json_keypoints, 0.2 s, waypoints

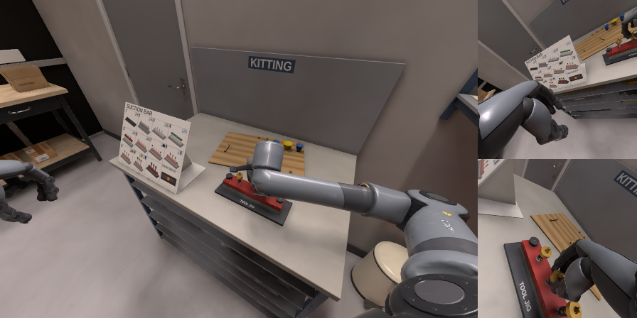R 546 -202 951, 0 1 -100, 97 -23 0, 17, tips 11 29 123, 25 61 124, 6 64 125, -13 41 58. L 450 301 1128, 0 0 -100, -96 29 0, 32, tips 17 -22 124, 26 -71 124, 6 -71 124, -13 -40 67. Base. Head -17 38. Camera 133 -24 1412, 75 -23 -62, -29 -96 0
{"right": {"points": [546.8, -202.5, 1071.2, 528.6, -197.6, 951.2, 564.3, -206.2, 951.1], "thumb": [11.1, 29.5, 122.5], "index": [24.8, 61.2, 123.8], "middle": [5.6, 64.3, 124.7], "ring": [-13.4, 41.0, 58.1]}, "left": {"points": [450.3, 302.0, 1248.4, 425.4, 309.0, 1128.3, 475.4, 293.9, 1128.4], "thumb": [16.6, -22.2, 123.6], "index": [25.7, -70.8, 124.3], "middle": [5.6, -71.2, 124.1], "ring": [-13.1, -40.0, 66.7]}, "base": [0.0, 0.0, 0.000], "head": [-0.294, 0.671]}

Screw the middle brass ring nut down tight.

{"right": {"points": [547.5, -203.7, 1073.0, 537.1, -198.8, 953.1, 557.4, -207.2, 953.0], "thumb": [22.1, 58.5, 111.5], "index": [23.9, 49.2, 119.4], "middle": [5.6, 47.3, 116.7], "ring": [-13.4, 42.0, 57.1]}, "left": {"points": [450.0, 301.1, 1248.6, 425.3, 308.2, 1128.5, 475.2, 293.1, 1128.7], "thumb": [16.8, -22.0, 123.6], "index": [26.0, -70.7, 124.3], "middle": [5.6, -71.0, 124.1], "ring": [-13.2, -40.1, 65.9]}}
